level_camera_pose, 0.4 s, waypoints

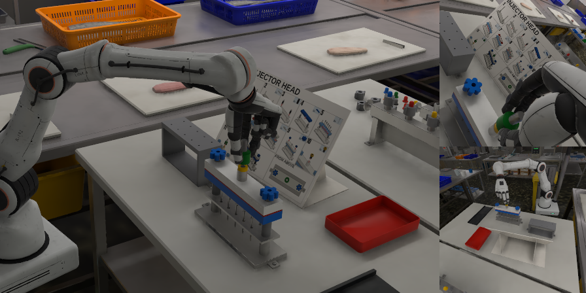R 85 718 1358, 0 100 1, 45 -1 89, 24, tips 22 41 176, 34 86 178, 9 88 178, -14 61 80, -31 60 72. Base. Camera 1811, 2 46 89, 100 -4 0
R521680589500600501545499589024t500500500i500500500m500500500r500500500l500500500 B500500500

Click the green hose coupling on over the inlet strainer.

R521682589500600501545499589010t503528491i497485495m499486494
